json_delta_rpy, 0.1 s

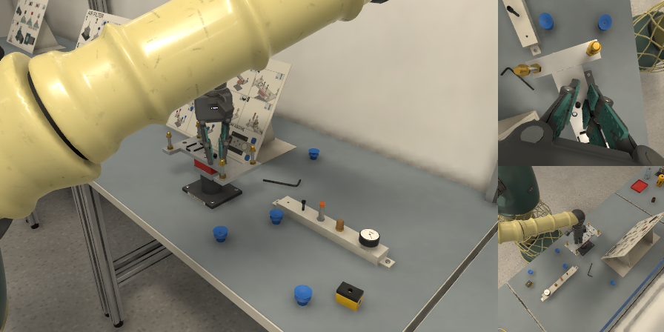R 654 -144 128, -5 -4 -100, -65 76 0, 17. Camera -61 -647 576, 76 44 -48, 50 -87 -1

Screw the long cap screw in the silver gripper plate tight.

{"arm": {"position": {"x": 0.1, "y": -0.2, "z": 0.3}, "rotation": {"roll": 0.0, "pitch": 0.0, "yaw": -0.5}, "grip": 0.00}}
